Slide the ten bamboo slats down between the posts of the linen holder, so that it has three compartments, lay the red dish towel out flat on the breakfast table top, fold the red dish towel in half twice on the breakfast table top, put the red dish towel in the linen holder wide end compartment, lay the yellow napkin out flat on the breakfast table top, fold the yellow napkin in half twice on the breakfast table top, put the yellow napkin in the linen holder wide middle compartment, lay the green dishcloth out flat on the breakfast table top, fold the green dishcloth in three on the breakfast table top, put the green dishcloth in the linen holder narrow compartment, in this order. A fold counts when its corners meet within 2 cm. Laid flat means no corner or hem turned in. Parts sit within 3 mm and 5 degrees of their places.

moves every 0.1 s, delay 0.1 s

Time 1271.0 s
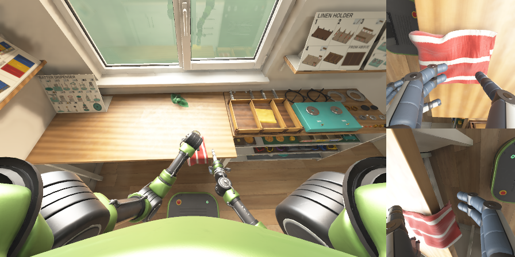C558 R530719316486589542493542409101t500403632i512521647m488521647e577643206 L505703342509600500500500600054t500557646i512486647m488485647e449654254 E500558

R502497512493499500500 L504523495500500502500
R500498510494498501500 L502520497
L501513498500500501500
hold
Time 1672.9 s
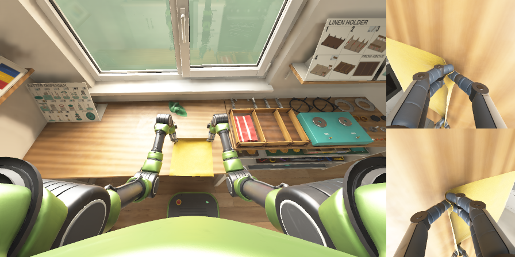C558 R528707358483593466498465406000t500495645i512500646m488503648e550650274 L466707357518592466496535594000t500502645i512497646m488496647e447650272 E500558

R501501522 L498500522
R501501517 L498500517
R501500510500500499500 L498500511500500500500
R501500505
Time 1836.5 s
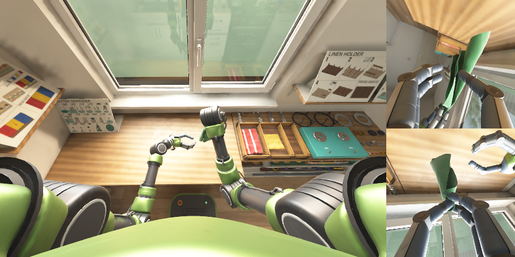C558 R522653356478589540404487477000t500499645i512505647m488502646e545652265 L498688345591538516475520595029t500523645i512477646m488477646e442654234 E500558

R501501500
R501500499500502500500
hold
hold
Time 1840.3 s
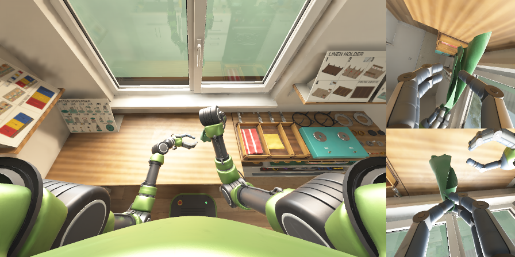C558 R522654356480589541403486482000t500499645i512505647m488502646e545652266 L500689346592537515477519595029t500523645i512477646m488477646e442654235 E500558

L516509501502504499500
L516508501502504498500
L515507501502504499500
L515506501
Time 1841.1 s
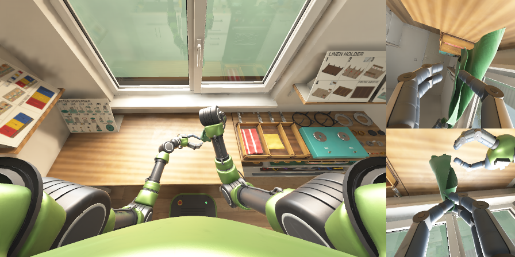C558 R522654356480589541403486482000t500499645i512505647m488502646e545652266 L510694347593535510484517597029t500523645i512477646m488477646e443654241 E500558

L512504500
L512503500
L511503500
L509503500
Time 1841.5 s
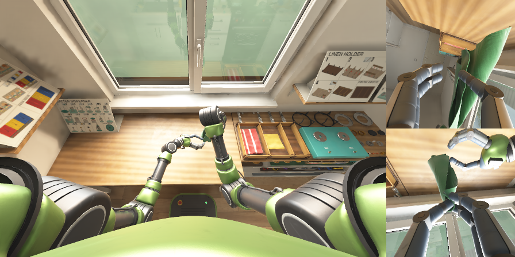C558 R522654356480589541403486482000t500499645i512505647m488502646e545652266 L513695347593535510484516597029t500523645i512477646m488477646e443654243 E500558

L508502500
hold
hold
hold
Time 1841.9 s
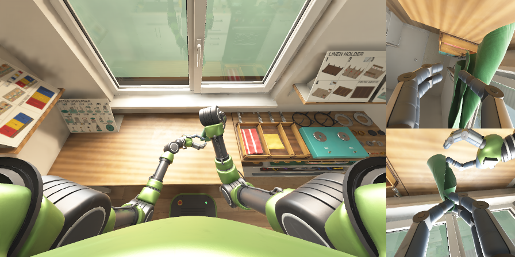C558 R522654356480589541403486482000t500499645i512505647m488502646e545652266 L516696347593535510484516597029t500523645i512477646m488477646e443654244 E500558

hold
hold
hold
hold
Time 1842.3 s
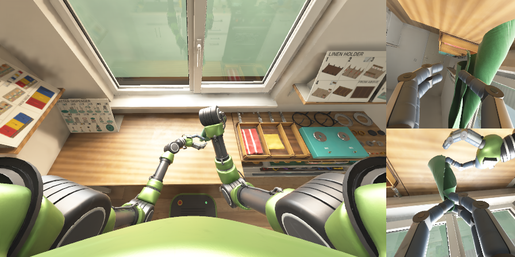C558 R522654356480589541403486482000t500499645i512505647m488502646e545652266 L516696347593535510484516597029t500523645i512477646m488477646e443654244 E500558

hold
hold
hold
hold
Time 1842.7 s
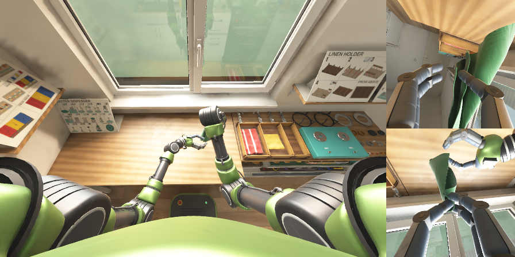C558 R522654356480589541403486482000t500499645i512505647m488502646e545652266 L516696347593535510484517597029t500523645i512477646m488477646e443654244 E500558

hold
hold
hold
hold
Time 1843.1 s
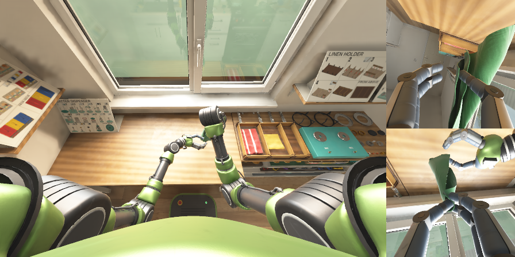C558 R522654356480589541403486482000t500499645i512505647m488502646e545652266 L516696347593535510484517597029t500523645i512477646m488477646e443654244 E500558

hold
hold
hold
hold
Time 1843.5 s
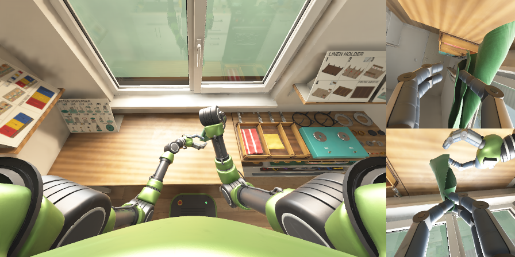C558 R522654356480589541403486482000t500499645i512505647m488502646e545652266 L516696347593535510484517597029t500523645i512477646m488477646e443654244 E500558

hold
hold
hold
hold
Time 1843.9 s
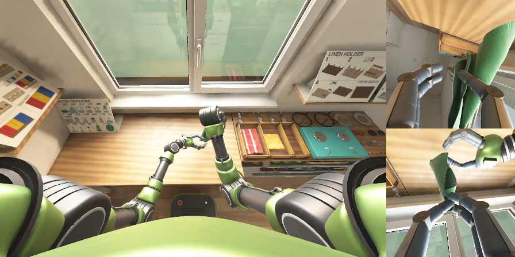C558 R522654356480589541403486482000t500499645i512505647m488502646e545652266 L516696347593535510484517597029t500523645i512477646m488477646e443654244 E500558

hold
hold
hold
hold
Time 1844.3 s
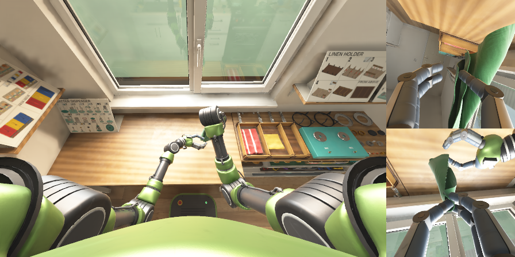C558 R522654356480589541403486482000t500499645i512505647m488502646e545652266 L516696347593535510484517597029t500523645i512477646m488477646e443654244 E500558

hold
L501500503t500495500i500505500m500504500
L502501506
L502501507t500495500m500504500
Lt500495500i500505500m500504500
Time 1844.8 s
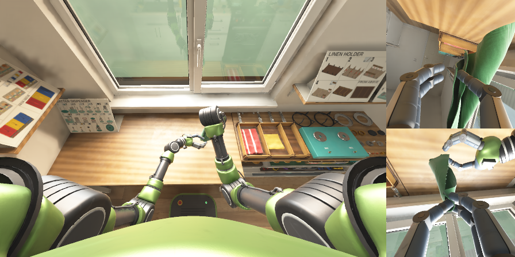C558 R522654356480589541403486482000t500499645i512505647m488502646e545652266 L517696349593535510484517597022t500519645i512481646m488480646e443654245 E500558

Lt500495500i500505500m500504500
Lt500495500i500505500m500504500
Lt500495500i500505500m500504500
Lt500495500i500505500m500504500
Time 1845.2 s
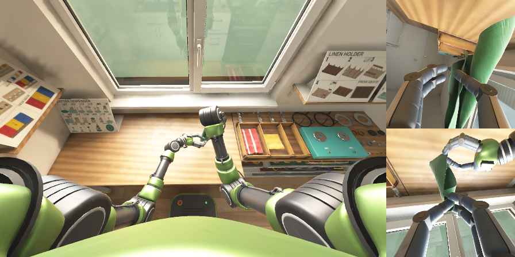C558 R522654356480589541403486482000t500499645i512505647m488502646e545652266 L517696349593535510484517597011t500514645i512486646m488484646e444654246 E500558

Lt500495500i500505500m500504500
Lt500495500i500505500m500505500
Lt500495500i500505500m500505500
Lt500495500i500505500m500505500
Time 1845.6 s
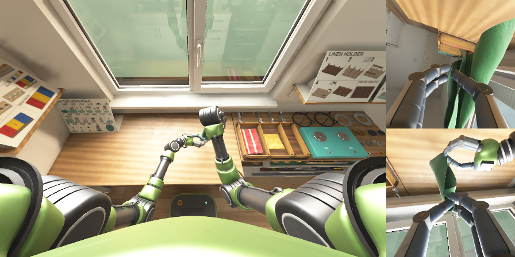C558 R522654356480589541403486482000t500499645i512505647m488502646e545652266 L517696349593535510484517597000t500508645i512492647m488489646e444654246 E500558

Lt500495500i500505500m500505500
Lt500495500i500506500m500505500
Li500507499m500506500
Lt500498498m500507499
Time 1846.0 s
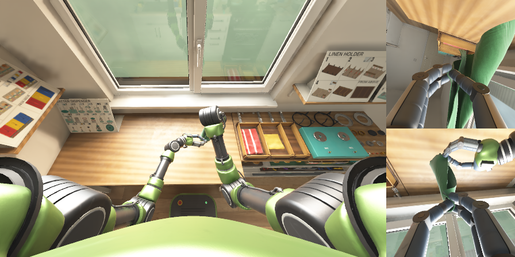C558 R522654356480589541403486482000t500499645i512505647m488502646e545652266 L517696349593535510484517597000t500505647i512494648m488493648e444654246 E500558

Lt500490495i500509496m500507497
Lt500478488i500517491m500515492
Lt500469481i500524486m500522487
Lt500468479i500526485m500524486
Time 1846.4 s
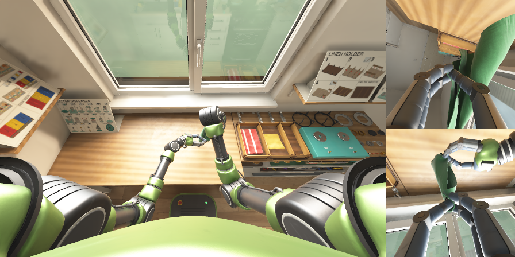C558 R522654356480589541403486482000t500499645i512505647m488502646e545652266 L517696349593535510484517597000t500505646i512496648m488495647e444654246 E500558

hold
hold
hold
hold
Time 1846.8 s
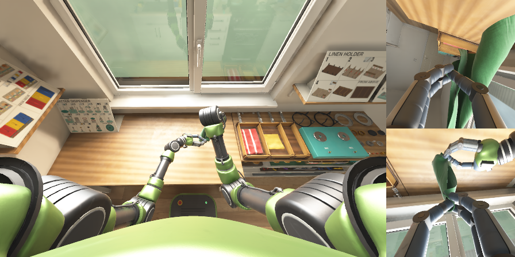C558 R522654356480589541403486482000t500499645i512505647m488502646e545652266 L517696349593535510484517597000t500502646i512497647m488496647e444654246 E500558

hold
hold
hold
hold
hold
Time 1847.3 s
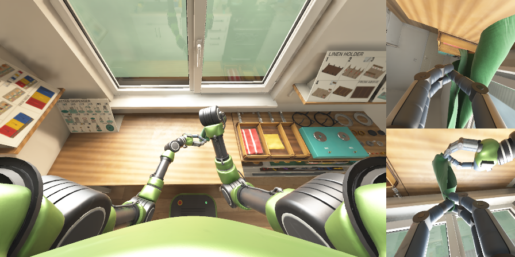C558 R522654356480589541403486482000t500499645i512505647m488502646e545652266 L517696349593535510484517597000t500502646i512497647m488496647e444654246 E500558

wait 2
R501500496500498500500 L497498498500501501500
R502500493500494499500 L493497497500501503500
R505500489499490497500 L488495495500501506500
R506500486499486495500 L484493493500502508500
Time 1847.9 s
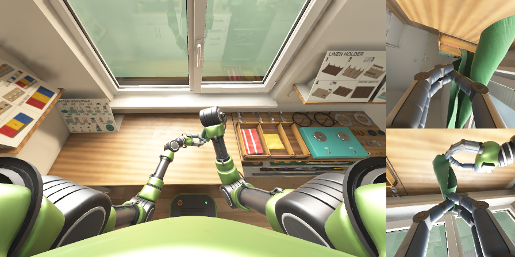C558 R522654356479589541403487480000t500499645i512505647m488502646e545652265 L516696349593536509484516597000t500502646i512497647m488496647e444654246 E500558

R508500484498484494500 L482491491500502509500
R508500483498483494500 L481489490500502510500
R509500482498483494500 L481488489500502510500
R509499481498482494500 L482488488500502511500
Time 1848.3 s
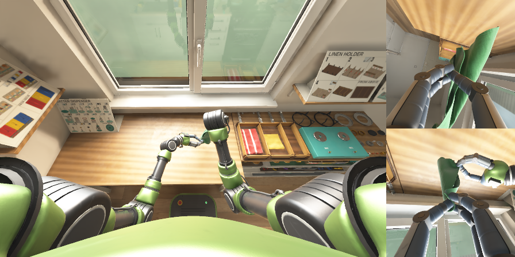C558 R525654351478591535407492463000t500499645i512505647m488503646e547653261 L510694347589545507484515598000t500502646i512498647m488496647e443654243 E500558

R510500481499481495500 L483486487501503512500
R511501480499479495500 L484485486501503514500
R511501479499477495500 L484482485501503516500
R512501478499476495500 L485479484501503517500
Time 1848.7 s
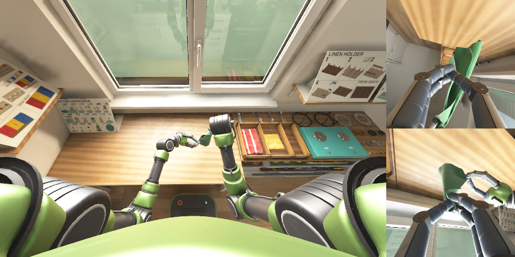C558 R528655345477593529417496444000t500499644i512504646m488503647e550654255 L504690343582557505485512598000t500502646i512498647m488496647e442654239 E500558

R512501478499476496500 L485477483501504517500
R511502478499476496500i500477487 L486475482501504517500
R511503478499476496500 L488475481501504517500
R511504479499476496500 L491475481501503517500
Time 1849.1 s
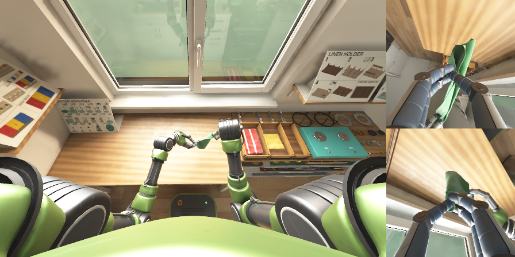C558 R531655338475594521434499425000t500499644i512503646m488503647e553654248 L499683338570571503487508599000t500502645i512498647m488496647e441654236 E500558

R511505480499477497500 L493476481501503517500
R510506481499478498500 L495476482501503516500
R509507482499480499500 L496477482500504515500
R509507482499480499500 L496477483500504515500
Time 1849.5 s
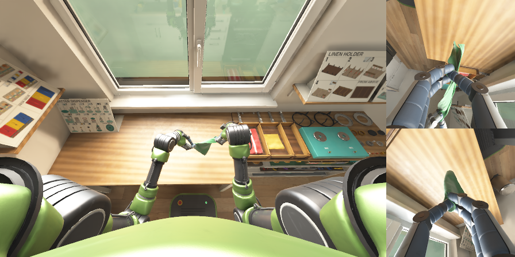C558 R534657332474596513455500411000t500499644i512503646m488504647e555654241 L497676332557582502489505599000t500502645i512498647m488496647e440654235 E500558

R509508483499481499500 L497477484500504515500
R508508483500481499500 L497477484501503515500
R507509483500481499500 L498478484501503515500
R506510484500482499500 L498480484501503515500
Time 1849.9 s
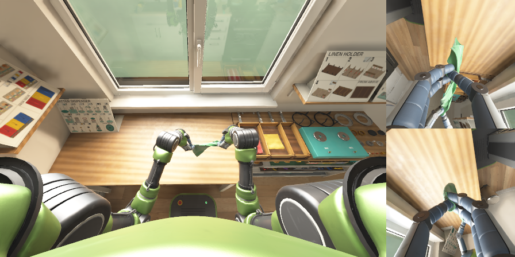C558 R537660327473596506475499403000t500499644i512503646m488504647e555654235 L495669327542591501492503600000t500502645i512498647m488496647e440654238 E500558

R506510485499484499500 L499482486500503513500
R505509489500487500500 L500486489500502511500
R504506492 L500491492
L500495495
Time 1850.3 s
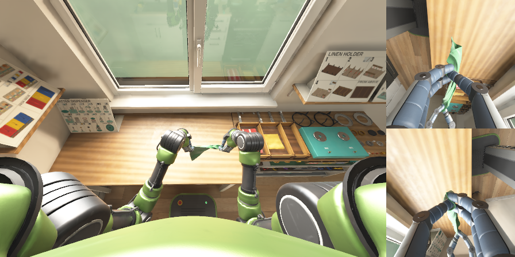C558 R539663323472596501492499400000t500499644i512503646m488504647e554653231 L495664323529596500495501600000t500502645i512498647m488495647e441654241 E500558

hold
hold
hold
hold
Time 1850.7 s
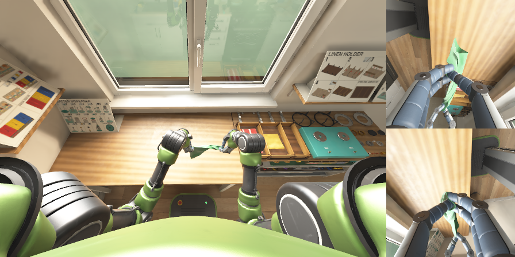C558 R539664322472596501494499400000t500499644i512503646m488504647e554653229 L495663323528596500495501600000t500502645i512498647m488495647e441654242 E500558

hold
hold
hold
hold
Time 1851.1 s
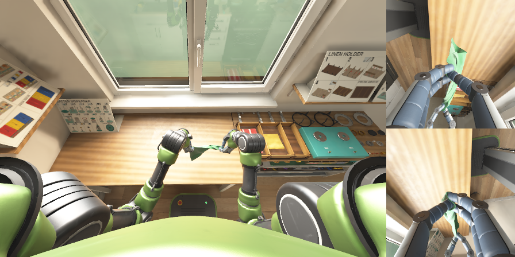C558 R539664322472596501494499400000t500499644i512503646m488504647e554653229 L495663323528596500495502600000t500502645i512498647m488495647e441654242 E500558

hold
hold
hold
hold
